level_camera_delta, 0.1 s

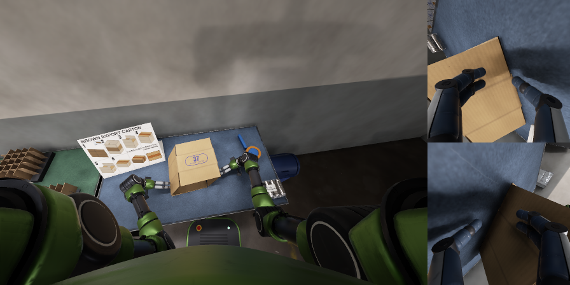R 40 909 359, -84 50 -21, -30 -75 -59, 59, tips 0 -39 146, 12 38 147, -12 38 147. L -306 906 265, 68 71 18, -73 64 25, 45, tips 0 32 146, 12 -30 147, -12 -30 146. Base. Head 0 57. Camera 961, 0 84 54, 100 0 0

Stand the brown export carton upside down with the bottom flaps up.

R484491498500499500501t500501500i500500500m500500500 L510508502500500500500t500500500i500499500m500500500 B500500500 E501500
